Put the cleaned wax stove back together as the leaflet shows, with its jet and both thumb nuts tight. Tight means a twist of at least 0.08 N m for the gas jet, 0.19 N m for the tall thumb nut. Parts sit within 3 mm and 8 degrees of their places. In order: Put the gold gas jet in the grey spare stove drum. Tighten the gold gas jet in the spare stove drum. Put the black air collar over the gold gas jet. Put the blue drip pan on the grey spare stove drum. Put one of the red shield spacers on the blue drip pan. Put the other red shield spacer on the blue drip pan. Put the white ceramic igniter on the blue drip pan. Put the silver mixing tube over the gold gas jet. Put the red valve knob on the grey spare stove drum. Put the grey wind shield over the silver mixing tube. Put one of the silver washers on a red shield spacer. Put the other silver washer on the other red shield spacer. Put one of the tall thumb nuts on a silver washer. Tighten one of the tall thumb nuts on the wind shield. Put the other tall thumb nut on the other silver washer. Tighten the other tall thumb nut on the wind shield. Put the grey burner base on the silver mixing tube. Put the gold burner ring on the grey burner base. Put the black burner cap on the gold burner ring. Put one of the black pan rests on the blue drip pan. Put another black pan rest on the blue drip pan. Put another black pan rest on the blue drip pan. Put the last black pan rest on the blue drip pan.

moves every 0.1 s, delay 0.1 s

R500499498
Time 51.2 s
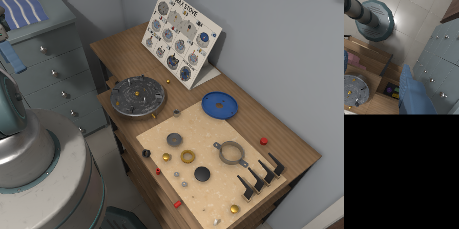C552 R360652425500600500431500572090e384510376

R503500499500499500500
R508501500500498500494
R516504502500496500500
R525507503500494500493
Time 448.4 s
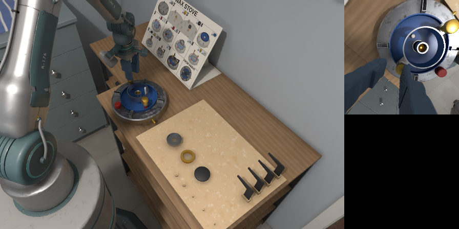C552 R453695450500600500473500404031e434558391

R500499498500447500500
R500499498500448500500
R500499499500449500500
R500499499500453500500
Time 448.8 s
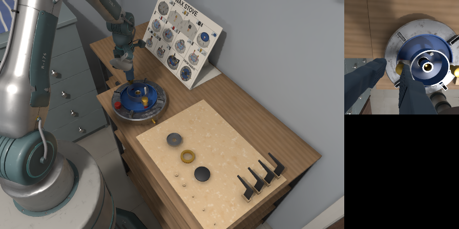C552 R453696449500600499549499413031e434558392

R500498499500462500500
R499498498500473500500
R500498498500485500500
R500499499
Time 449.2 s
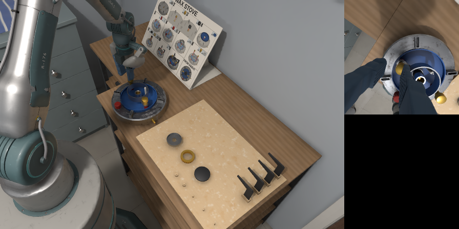C552 R453695449500600499586499448031e434558391

hold
hold
R500503498
R500506498501502500500
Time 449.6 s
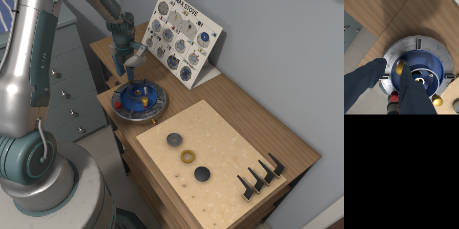C552 R453696450500600499586499450031e434558392

R500505498501510500500
R500503499500521500500
R500503499500534501500
R500503499500544500500
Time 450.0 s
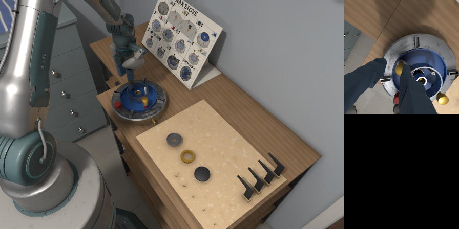C552 R453697449500600499574499432031e434558392

R501503499500550500500
R501503498500552500500
R501503498500554500500
R500503498500554500500
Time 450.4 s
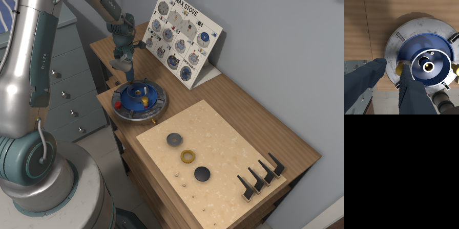C552 R453697450500600499509499400031e434559392

R500503498501554500500
R500503499501554500500
R500503499500554500500
R500503499500554500500
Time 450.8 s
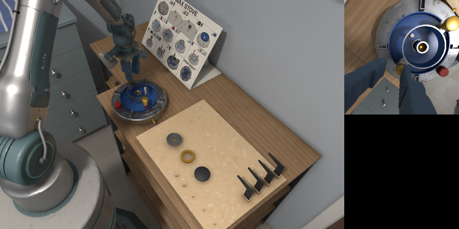C552 R453697449500600500435500424031e434559392

R500503499500554500500
R500503499500554499500
R500503499500554499500
R501502499501553500500
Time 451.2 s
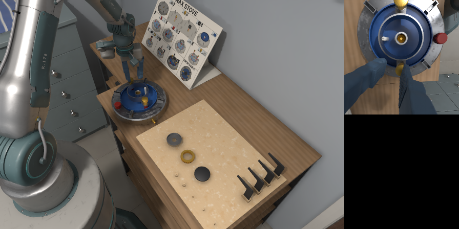C552 R453697449500600499400500494031e434559392

R501502499501553500500
R501502499500554499500
R501502499500554499500
R501502498500554500500
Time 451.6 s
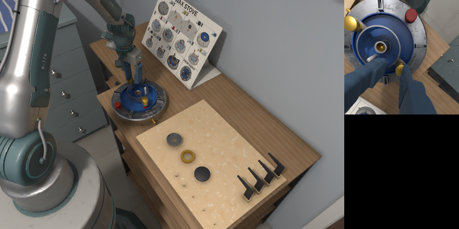C552 R453697449500600499426500567031e434559392

R501502498500554500500
R501502498500554499500
R501502498500554499500
R501502498500554500500
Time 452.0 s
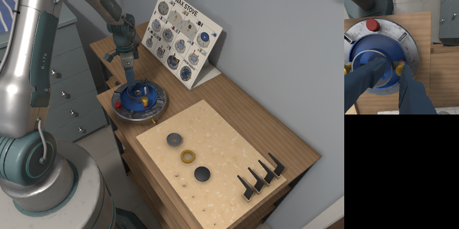C552 R453697450500600500496500600031e434558392

R501502498500554500500
R501502498499553500500
R500502498499553500500
R500502498500554499500
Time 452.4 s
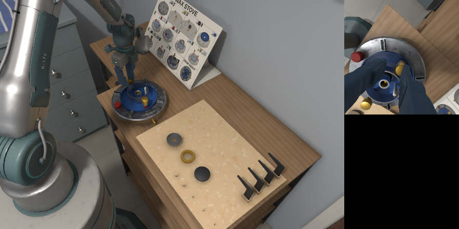C552 R453697450499600500568501573031e434559392

R500502498500552499500
R500503498500548500500
R500503498500539501500
R500503499500528500500
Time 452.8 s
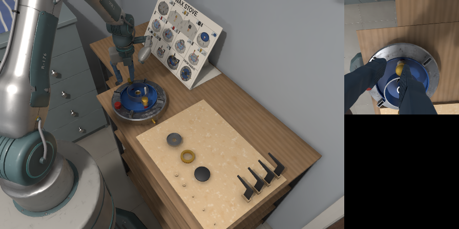C552 R453697450500600500600500509031e434558392

R500503499499516500500
hold
hold
R500499499
